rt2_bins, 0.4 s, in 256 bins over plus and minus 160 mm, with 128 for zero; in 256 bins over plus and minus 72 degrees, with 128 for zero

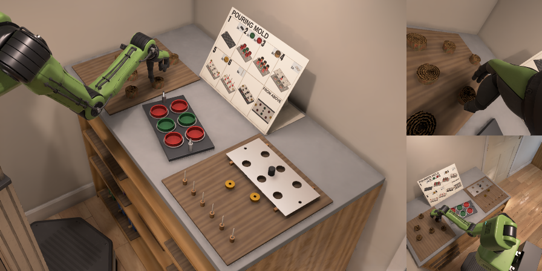R 625 -82 63, 0 0 -100, 98 21 0, 64, tips 15 7 125, 23 86 126, 6 86 125, -10 40 66. Base. Camera -413 -1092 1120, 58 43 -69, 61 -79 1

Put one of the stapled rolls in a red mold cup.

0 127 127 114 128 128 127 89 128 129 128 128 127 128 128 127 128 128 128 128 128 128 128
